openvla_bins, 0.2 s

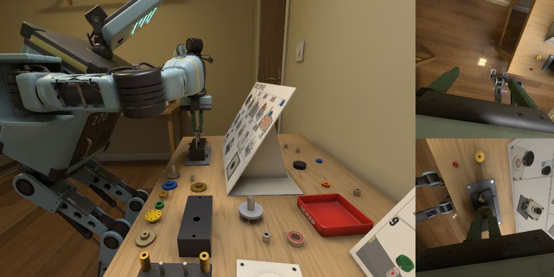R -38 -38 742, 4 95 31, 100 -2 -6, 14. L -61 -294 1087, 5 95 30, -5 31 -95, 110. Base. Camera 297, -5 -95 -30

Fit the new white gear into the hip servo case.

128 131 129 128 128 128 22 128 128 128 128 128 128 255 128 128 128
